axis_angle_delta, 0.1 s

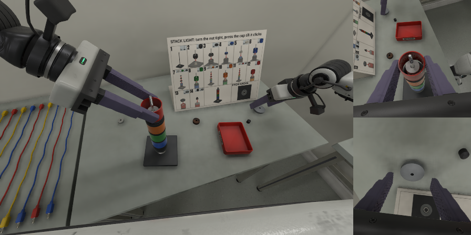R 531 -427 36, 43 4 -90, -9 100 1, 75. L 365 33 244, 3 -71 -71, -100 -5 0, 49. Base. Head -5 52. Camera 145 -7 482, 61 -5 -79, -9 -100 0

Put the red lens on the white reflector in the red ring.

right position: 0.1 0.0 -0.6; rotation: -0.52 -0.85 0.09 0.2
left gripper: 4.6
base: 0.0 0.0 0.0
head: 0.1 0.0
